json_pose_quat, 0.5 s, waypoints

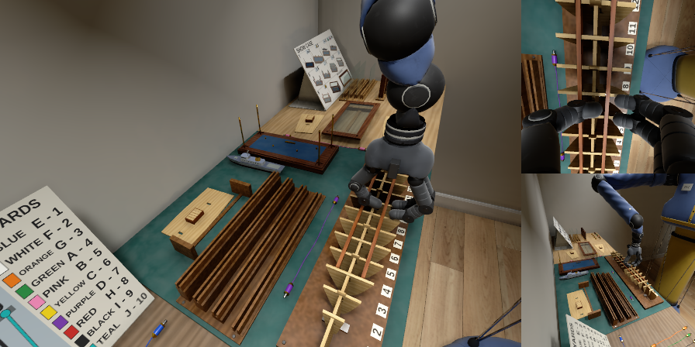R 499 -108 87, 0 0 -100, -98 20 0, 16, tips 0 -20 159, 15 19 160, -15 19 160. Base. Camera 571 337 509, 34 -73 -59, -93 -34 -12
{"arm": {"position": [0.499, -0.108, 0.087], "rotation": [0.000, 0.631, -0.776, -0.001], "gripper": 0.016, "thumb": [0.000, -0.020, 0.159], "index": [0.015, 0.019, 0.160], "middle": [-0.015, 0.019, 0.160]}, "base": [0.000, 0.000, 0.000]}

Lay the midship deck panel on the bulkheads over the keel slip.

{"arm": {"gripper": 0.002, "thumb": [0.000, -0.012, 0.159], "index": [0.015, 0.011, 0.160], "middle": [-0.015, 0.011, 0.160]}}
